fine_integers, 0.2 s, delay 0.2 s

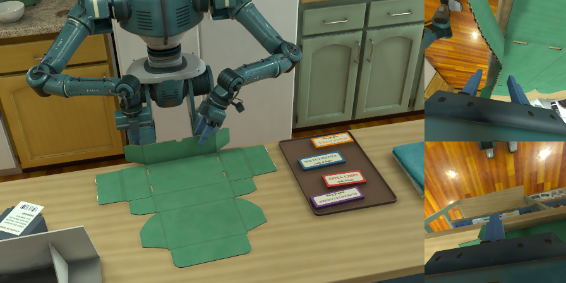R 396 -146 904, 1 0 -100, -1 100 0, 0. L 446 57 930, 9 -50 -86, 100 2 9, 55. Base. Camera 1850 -114 1938, -80 12 -59, 18 98 -4
39580,-14564,90369,-216,31351,17,0,44644,5742,93030,18965,18838,-4178,5515,0,0,0

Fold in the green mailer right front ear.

39601,-14619,90264,-216,31418,56,0,44921,4435,90939,19049,19081,-4569,5515,-3,11,4
